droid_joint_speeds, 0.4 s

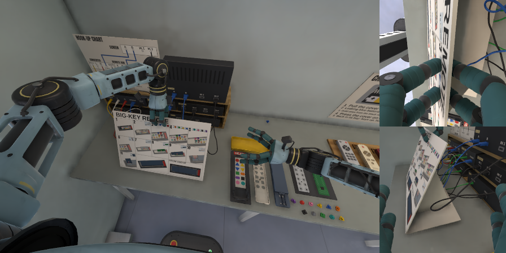R joints 64 63 -106 88 13 48 135, 475 -163 1035, 27 95 -17, 96 -28 0, 112, tips 19 -66 131, 19 66 131, -19 67 131, -19 -66 131. L joints 83 29 -94 64 -82 94 35, 522 194 1048, -29 0 -96, 96 1 -29, 0, tips 19 6 130, 19 -7 130, -19 -8 128, -19 5 131. Torso joints 856. Base. Head 9 52. Camera 129 10 1550, 61 9 -79, 15 -99 0

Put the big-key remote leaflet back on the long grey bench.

[0.00, -0.01, 0.00, -0.01, 0.00, 0.00, 0.00, 0.00, 0.000, 0.000, 0.000, 0.000, 0.000, 0.000, 0.000, 0.000, 0.000, 0.000, 0.000, 0.000, 0.00, -0.01, 0.00, -0.02, 0.00, 0.01, -0.01, 1.00, 0.000, 0.000, 0.000, 0.000, 0.000, 0.000, 0.000, 0.000, 0.000, 0.000, 0.000, 0.000, 0.000, 0.000, 0.000, 0.000, 0.00, 0.00]
